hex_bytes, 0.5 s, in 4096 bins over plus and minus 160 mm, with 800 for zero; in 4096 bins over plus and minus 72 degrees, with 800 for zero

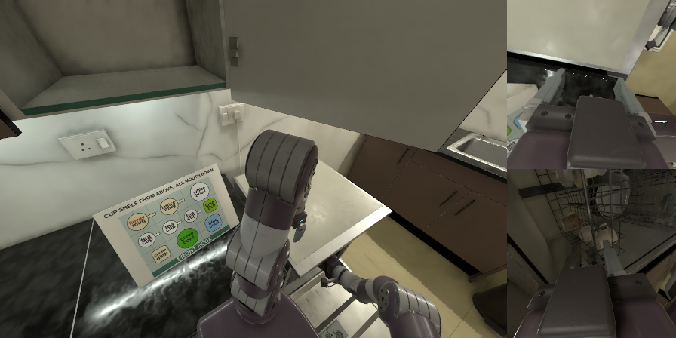R 296 846 352, -44 50 74, 25 86 -44, 43. L 131 583 349, 0 100 0, 50 0 -87, 94. Base. Head 60 40. Camera 1553, 0 64 76, 100 0 0

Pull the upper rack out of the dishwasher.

7D4843A6180B8148098BA800800800800800800000800800800800800
